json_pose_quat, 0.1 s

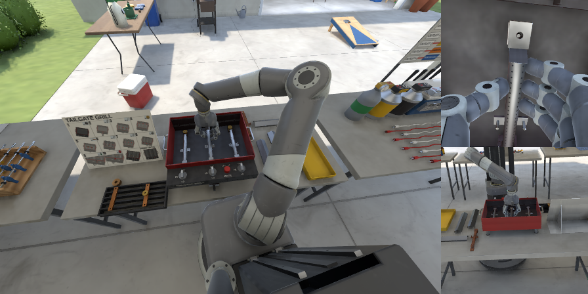R 561 63 111, 2 -5 -100, -9 -99 4, 14, tips 0 -19 174, 30 20 177, 0 19 177, -30 17 176. Base. Head -15 55. Camera 10 138 774, 55 -15 -82, -26 -97 0
{"arm": {"position": [0.561, 0.063, 0.111], "rotation": [0.023, 0.999, -0.045, 0.009], "gripper": 0.014, "thumb": [0.000, -0.019, 0.174], "index": [0.030, 0.020, 0.177], "middle": [0.000, 0.019, 0.177], "ring": [-0.030, 0.017, 0.176]}, "base": [0.000, 0.000, 0.000], "head": [-0.263, 0.960]}

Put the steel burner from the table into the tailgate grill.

{"arm": {"position": [0.560, 0.063, 0.111], "rotation": [0.023, 0.999, -0.043, 0.007], "gripper": 0.000, "thumb": [0.000, 0.007, 0.161], "index": [0.030, 0.004, 0.171], "middle": [0.000, 0.003, 0.171], "ring": [-0.030, 0.004, 0.170]}, "base": [0.000, 0.000, -0.001], "head": [-0.265, 0.959]}
